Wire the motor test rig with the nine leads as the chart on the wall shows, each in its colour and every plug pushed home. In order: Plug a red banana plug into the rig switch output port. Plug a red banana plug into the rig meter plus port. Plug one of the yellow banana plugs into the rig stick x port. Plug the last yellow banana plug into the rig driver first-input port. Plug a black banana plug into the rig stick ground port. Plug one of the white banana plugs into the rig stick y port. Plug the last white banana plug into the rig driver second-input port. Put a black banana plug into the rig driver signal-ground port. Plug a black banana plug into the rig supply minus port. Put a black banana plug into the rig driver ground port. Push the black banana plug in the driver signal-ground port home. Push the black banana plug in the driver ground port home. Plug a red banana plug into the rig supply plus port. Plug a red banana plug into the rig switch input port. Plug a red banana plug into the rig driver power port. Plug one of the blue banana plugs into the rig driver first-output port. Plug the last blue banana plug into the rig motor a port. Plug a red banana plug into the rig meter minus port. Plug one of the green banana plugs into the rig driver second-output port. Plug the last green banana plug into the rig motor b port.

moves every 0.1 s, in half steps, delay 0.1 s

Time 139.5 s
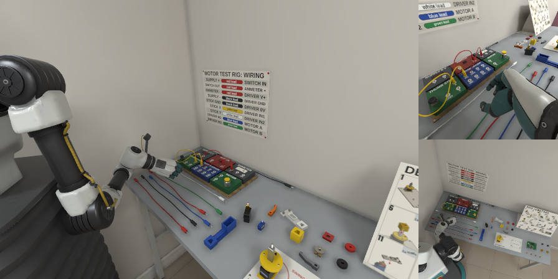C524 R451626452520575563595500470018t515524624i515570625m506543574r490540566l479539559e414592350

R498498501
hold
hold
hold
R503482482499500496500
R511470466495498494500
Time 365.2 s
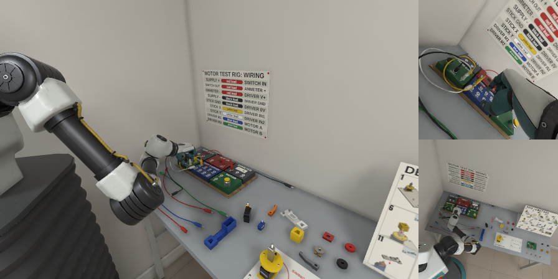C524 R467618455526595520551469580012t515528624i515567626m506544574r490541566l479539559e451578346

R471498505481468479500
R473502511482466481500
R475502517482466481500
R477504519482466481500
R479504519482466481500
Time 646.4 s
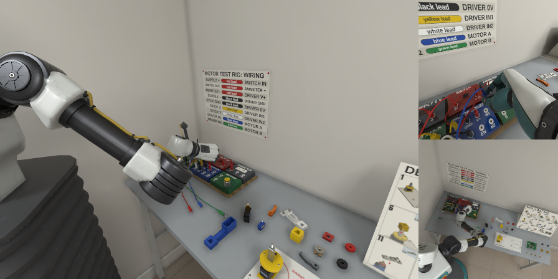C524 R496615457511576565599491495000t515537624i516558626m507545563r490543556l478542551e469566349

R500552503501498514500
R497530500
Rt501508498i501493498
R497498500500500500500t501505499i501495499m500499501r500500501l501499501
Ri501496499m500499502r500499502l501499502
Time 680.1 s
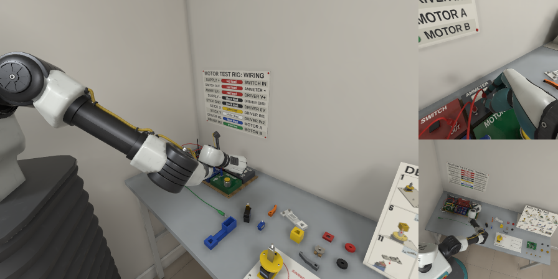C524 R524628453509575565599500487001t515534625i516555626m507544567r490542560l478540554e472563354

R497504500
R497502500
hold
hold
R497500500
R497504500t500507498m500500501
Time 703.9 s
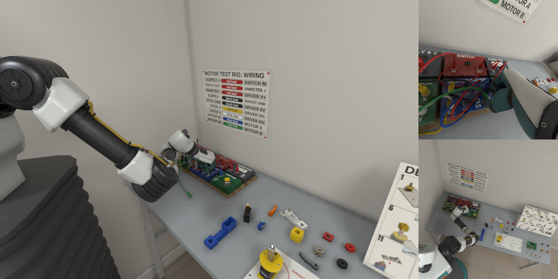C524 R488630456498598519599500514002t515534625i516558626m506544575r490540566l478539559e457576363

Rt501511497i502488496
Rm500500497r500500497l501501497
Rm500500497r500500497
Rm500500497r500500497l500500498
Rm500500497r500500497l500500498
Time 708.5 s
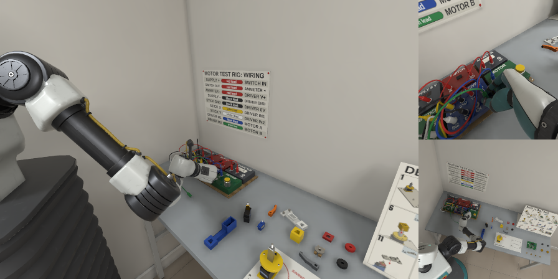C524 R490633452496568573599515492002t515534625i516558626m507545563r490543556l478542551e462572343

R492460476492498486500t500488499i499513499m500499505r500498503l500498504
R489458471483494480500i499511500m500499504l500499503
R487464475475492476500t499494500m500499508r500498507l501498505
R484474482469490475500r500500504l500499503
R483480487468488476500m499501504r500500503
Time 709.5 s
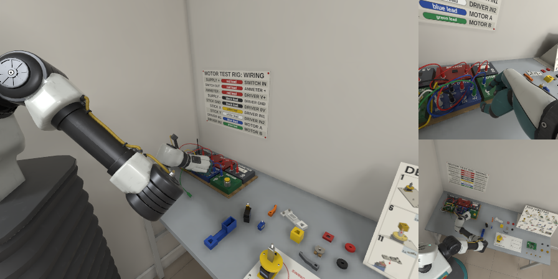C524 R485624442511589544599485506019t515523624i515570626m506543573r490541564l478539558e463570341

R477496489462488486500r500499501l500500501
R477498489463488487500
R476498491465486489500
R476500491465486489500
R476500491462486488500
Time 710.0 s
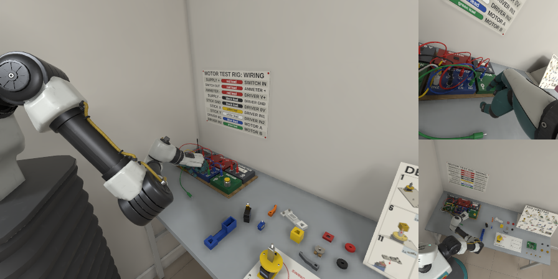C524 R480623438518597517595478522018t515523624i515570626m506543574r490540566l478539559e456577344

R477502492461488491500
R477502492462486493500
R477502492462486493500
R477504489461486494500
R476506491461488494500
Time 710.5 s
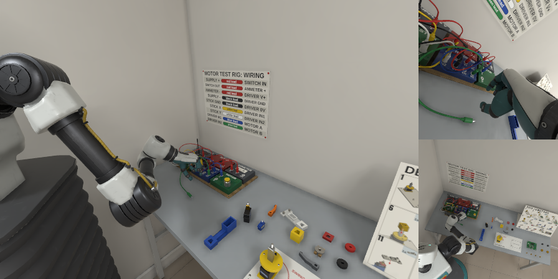C524 R475624435525596489590481540018t515523624i515570626m506543574r490540566l478539559e447583350

R476506491462486496500
R473508487462486496500
R471512484463488497500
R473526483470492500500
R477534485481494501500
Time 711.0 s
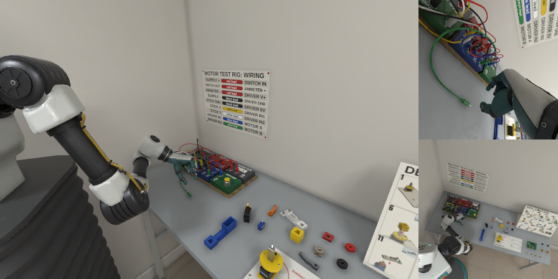C524 R469627430532586460583495555018t515523624i515570626m506543574r490540566l478539559e434588356

R486526491491496502500
hold
hold
hold
hold
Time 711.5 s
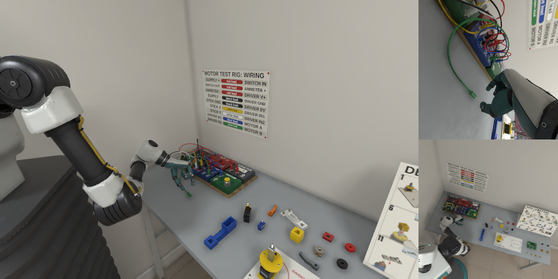C524 R467631429532584456582499557018t515523624i515570626m506543574r490540566l478539559e432589356

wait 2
R497518502487500492500t500504501i500494500
R495538504473500483500
R494548505465500479500t500505500i500493500
R495542506467498479500t500506500i500493500
R496534505481498487500t500506500i501493500
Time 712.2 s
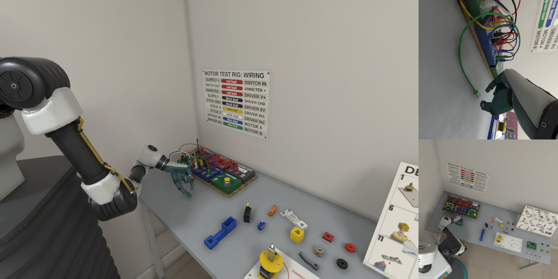C524 R467637429538573444582500557012t515527625i515564626m506543574r490540566l478539559e426590362

R497526500t500505500i501493500
R499516498t500506500i501493500
R499510498t500506499i501493499
R498508497500500500500t501504499i501496499
Rt502508497i502492497m500500498r500500498l501500498
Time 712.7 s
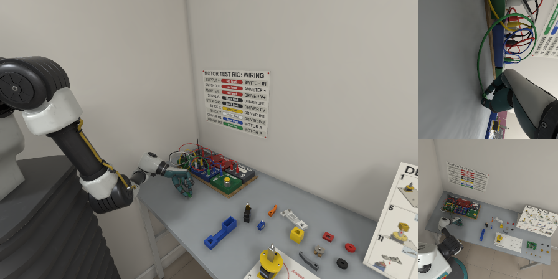C524 R467642429543566438582500557001t514533625i516556627m506543574r490540566l478539559e422590368

R498504497t502508497m500500497r500500497
R499500498t502509498i502489497m500500497r500500497l501500497
Rm500500497r500500497
Rm500500497r500500497l500500498
Rm500500497r500500497l500500498
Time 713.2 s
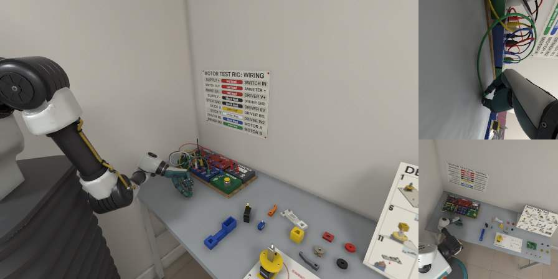C524 R467642429544565438582500557000t514534625i516555627m506543571r490540562l479539556e422590368

hold
Rm500500497r500501498l500501498
R498486497502502499500t502510497i502489496m500500497r500501498
R498462497505504496500m500500497l500501498
R499442498512510493500t501509497i501490496m500501498r500501498
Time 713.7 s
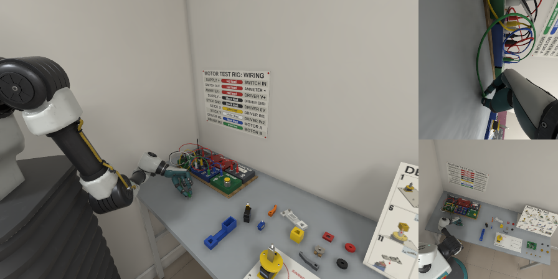C524 R467640429543566438582499557000t515534625i517555626m506543565r490541558l479540553e422590367

R500436497524514492500t501507498i500493498l500501499
R502442496532518494500t501506498i501494498m500500501r499501501l500500501
R505448496535520494500m500500502
R509452498536520496500m500500503r500500502l501499502
R509456498535518494500
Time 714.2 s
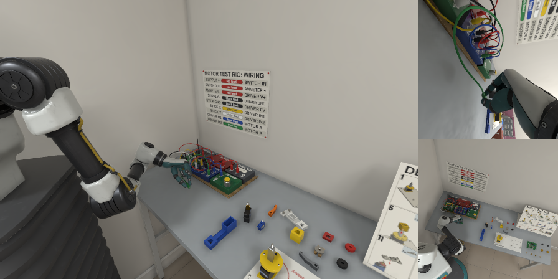C524 R467628429539576449588483544001t515534625i516555626m506544566r490542559l478541553e425590363

R512456499535518494500
R514456499535518494500
R517458500535518494500
R519460499535518494500
R522462499537518493500
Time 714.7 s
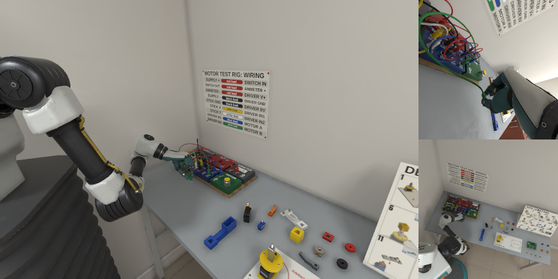C524 R471619429537587469592469522001t515534624i516555626m506544567r490541560l479540554e432589359

R524462499535518494500
R526464501535518494500
R527466503536518496500
R528468504538516494500
R530470508537516493500
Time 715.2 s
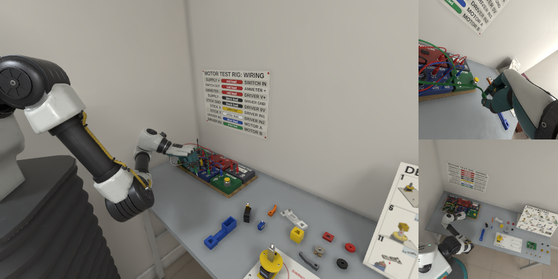C524 R478611430538592491592462497001t515534624i516555626m506544567r490541560l479540554e441586356

R532474509535516494500
R533478511536518496500
R535484514538516497500
R535492517538516497500
R533500521537516500500
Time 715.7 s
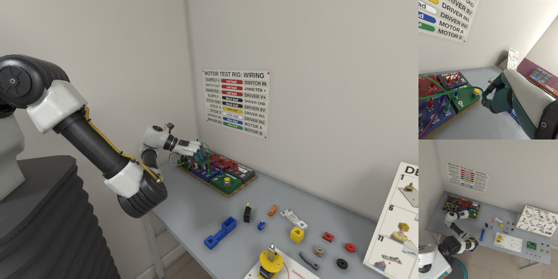C524 R486606434542590514589463473001t515534624i516555626m506544567r490541560l479540554e451581355

R531508522538516502500
R528514521538514504500
R524520519536514506500
R522526516538516507500
R518532514538516507500
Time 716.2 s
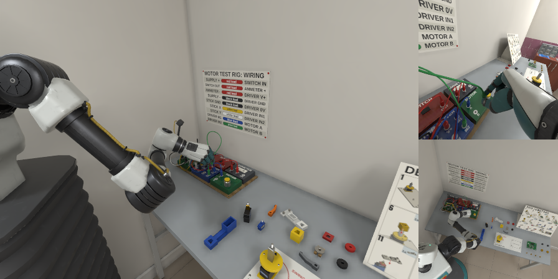C524 R494610439543583536584477451001t515534624i516555626m506544567r490541560l479540554e456578355

R513540511534514510500t502507499r500500501l500500501
R508552507531512512500
R504554505524508512500
R501548504514504509500
R500530503
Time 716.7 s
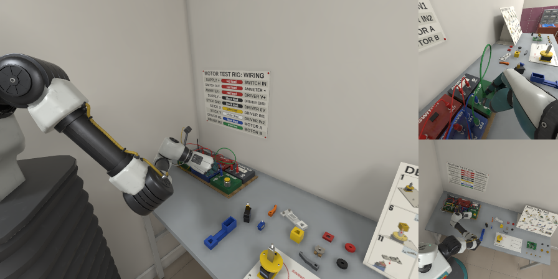C524 R497621442541575552580499440001t516534625i516555626m506544567r490541561l479540555e455578354

R498512501500500503500
R497500500
hold
hold
hold
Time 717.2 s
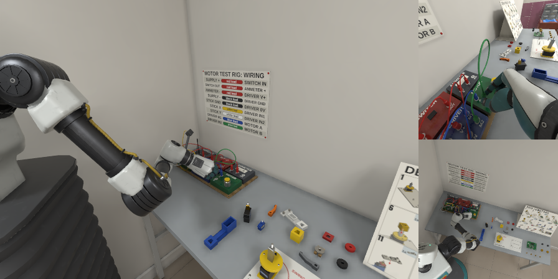C524 R497624442539575552580501439001t516534625i516555626m506544567r490541561l479540555e454579354

hold
hold
hold
hold
hold
R498502501
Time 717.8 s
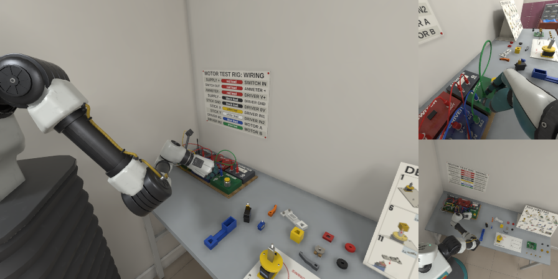C524 R497624442539575552580500439001t516534625i516555626m506544567r490541561l479540555e454579354

R498508501
R497512500
R497512500
R497510500
R498508501
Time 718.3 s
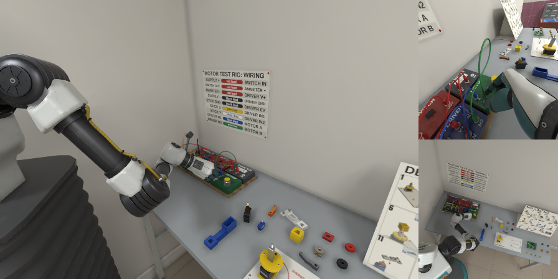C524 R497627442539575552580500439001t516534625i516555626m506544567r490541561l479540555e452580354

R498508501
R498506501
hold
R497498500
hold
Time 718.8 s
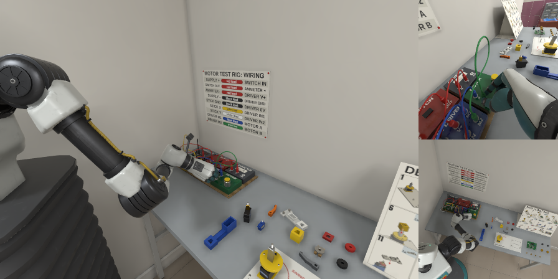C524 R497629443539575552580500439000t516534625i516555626m506544567r490541561l479540555e451581355

hold
hold
R498500501
R498502501
R498504501t500507498i501493498l500500499
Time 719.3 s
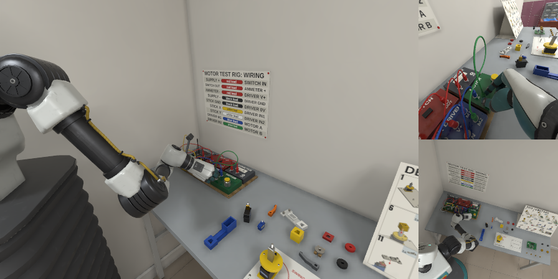C524 R497629442540575552580500439000t516534625i516555626m506544567r490541561l479540555e451581355

R497506500
R498506501t499508497i501491497m500500499r500500499
R498506501t499509497i501490497r499501498l500501499
Rt499510497i501489496m500500497r499501497l500501498
Rt500511497i502488496
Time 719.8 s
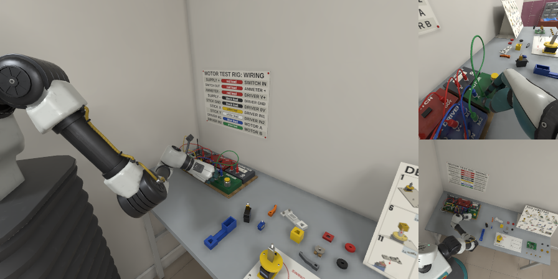C524 R497630443540575553580500439000t516535625i516554626m506544567r490542559l478541554e450581355

Rt499512496i502487495m500501497r500501498l500501498
Rt500513496r500501498
hold
hold
R498498501t500510497i502490497
R498496501t500504499i501496499
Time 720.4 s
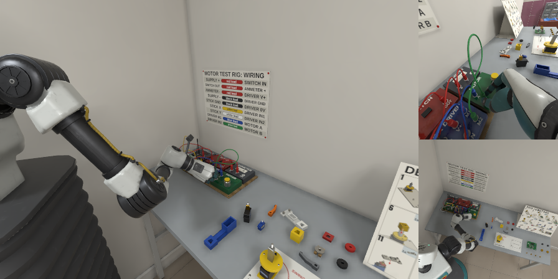C524 R497630443540575553580500439000t516535625i516554626m506545563r490543556l478542551e450581355

R498496501t500499500i500501500
Rt500497500i499502499
R500500503t500495500i499504500
R499504506t500490500i499513499m500500503r500499502l500500502
Rt499493500i499512500m500499506r500498506l501498505
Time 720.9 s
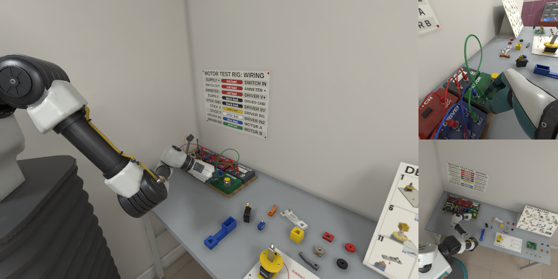C524 R497630443539576552580500439006t516530625i516557626m506545563r490543556l478542551e450581355

R498500504t499498500i499507500m500499504r500499505l500499503
Rm500499506l501498505
Rm500499505r500500502l501499504
Rm500500505r500500502l501499503
Rr500500502l500500502
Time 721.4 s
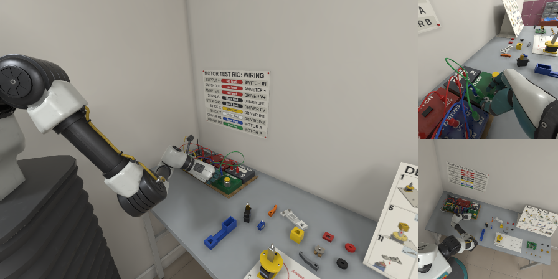C524 R497631443539575552580500439014t515526625i515567626m506543572r490541563l479539558e450582356

Rr500500502l500500501
Rm500500501
hold
Rr500499501
hold
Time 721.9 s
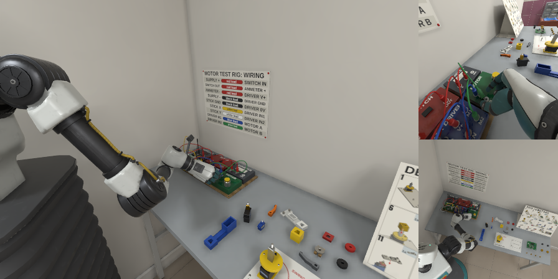C524 R497631443539575552580500439014t515527625i515567626m506544574r490541565l478539559e450582356

Rr500499501
hold
hold
hold
hold
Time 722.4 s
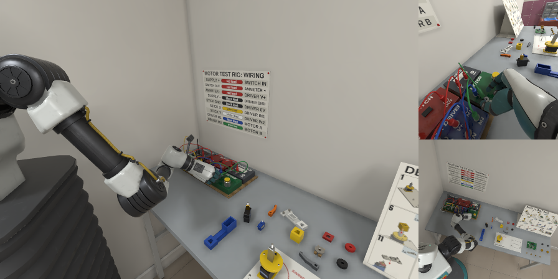C524 R497631443539575552580500439014t515527625i515567626m506544574r490540566l478539559e450582356

R502492499491510504500t500503500i500498500
R502488499484518512500
R504484502479524518500
R504488505475524521500
R505490506477522522500
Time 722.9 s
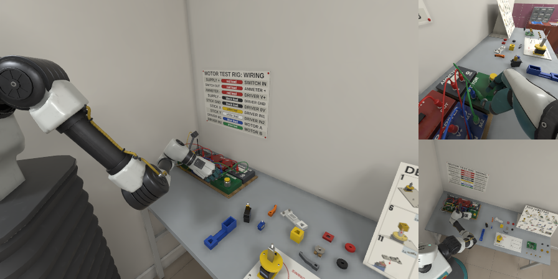C524 R498629443537585537571500429010t515529625i515565626m506544574r490540566l478539559e450581365

R506492508478522524500
R508492507478522524500
R508492507477522527500
R508496507480520530500
R509496508482520530500
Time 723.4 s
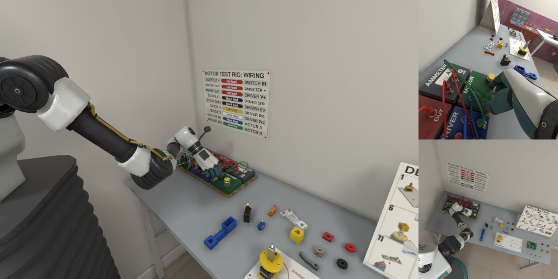C524 R500629444524596517558500419010t515529625i515565626m506544574r490540566l478539559e451577377

R509496508485520531500
R508496507486520532500
R506498505489518533500
R506498505494518532500
R505502506500516530500
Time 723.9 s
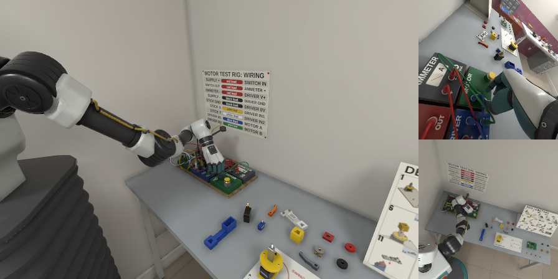C524 R501630445499600504544504410010t515529625i515565626m506544574r490540566l478539559e451569394

R503502508503512525500
R500502503503506515500
hold
hold
Rt500499499
hold
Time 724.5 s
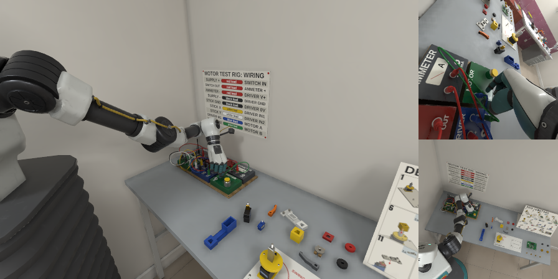C524 R501631447485599506536511407010t515530625i515565626m506544574r490540566l478539559e452561404

hold
hold
Rt500500501
hold
R495492494
hold
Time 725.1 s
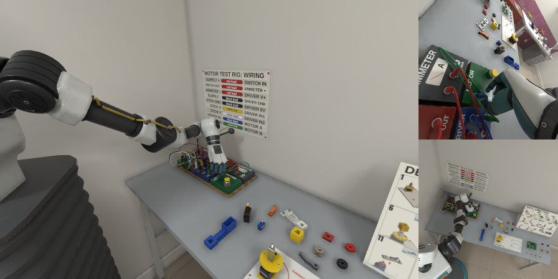C524 R501631447485599506536511407011t515529625i515565626m506544574r490540566l478539559e452561403

hold
hold
R499500496t500506500i501493500
R499504496
R499506496t500506499i501493499
R499506498t500506499i501493499
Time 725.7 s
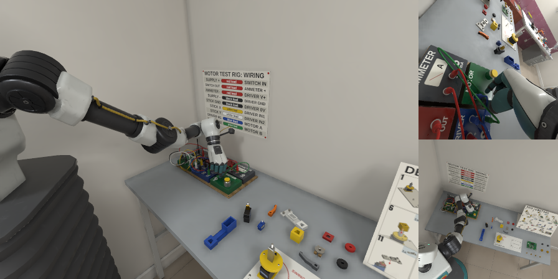C524 R502632446485599506536511407003t515534625i516559626m506544574r490540566l478539559e452561404

Rt500505500i500494500
Rt500502499i500497499
Rt501508498i502491497m500500498r500500498l501500499
Rt501510497i502489496m500500497r500500497l501500497
Rm500500497
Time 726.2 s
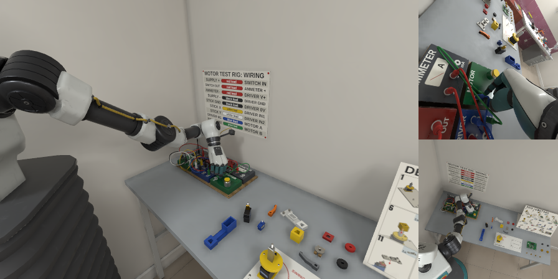C524 R502633446485599506536511407000t515536624i516557626m506544574r490540566l479539559e451560405

R498496497m500500497r500500497l500500497
Rm500500497r500500497
Rm500500497l500501498
hold
Rm500500497r500501498l500501498
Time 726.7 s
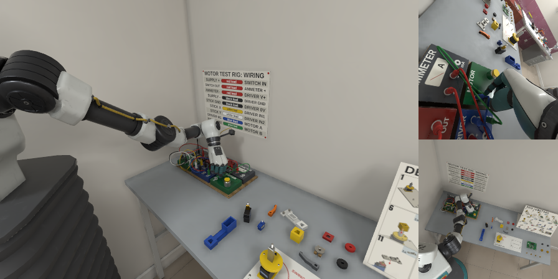C524 R502632446485599506536511407000t515537624i516556626m506544568r490540561l479540555e451560405

hold
hold
Rt500508498i501491498
Rt500502499i500498499m500500502r500500502l500500502
Rt500496500i499505499m500500505r500499504l501498503
